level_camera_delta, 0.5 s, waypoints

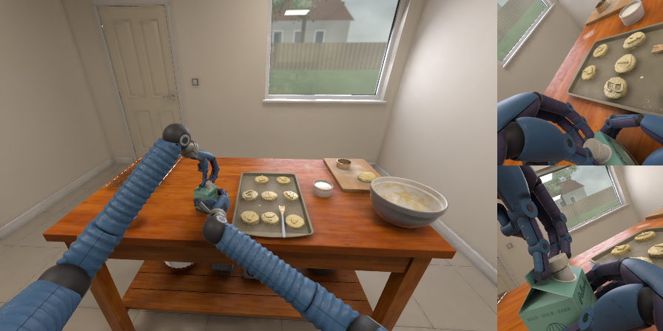R -177 511 717, -65 31 69, 69 -12 71, 74, tips 14 -3 143, 23 86 143, 6 86 143, -11 88 138. L -164 427 714, 0 100 0, -53 0 -85, 27, tips 10 -21 145, 24 -64 143, 5 -62 142, -9 -33 63. Camera 566, 0 45 90, 100 0 0

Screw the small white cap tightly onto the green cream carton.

R499500500500500500484t502533503i498474495m500484497r500495500 L500500500500513500479t506466497i497519493m501516493r500500500
